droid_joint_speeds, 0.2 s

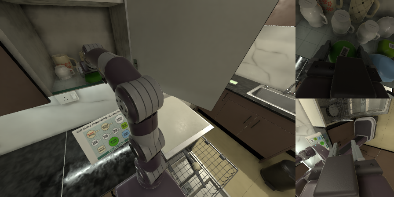R joints 59 36 17 89 -158 -79 109, 289 -404 1097, 1 70 -71, -1 -71 -70, 42. L joints 100 8 -12 93 -1 38 2, -30 673 1470, -15 78 -60, 98 19 0, 86. Torso joints 825. Base. Head 60 40. Camera -17 73 1711, 38 66 -64, 87 -50 0

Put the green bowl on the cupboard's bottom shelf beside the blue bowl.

[0.00, 0.00, 0.00, 0.00, 0.00, 0.00, 0.00, 0.55, 0.00, -0.01, 0.00, 0.01, 0.00, -0.01, 0.00, 0.00, 0.000, 0.000, 0.000, 0.00, 0.00, 0.00]
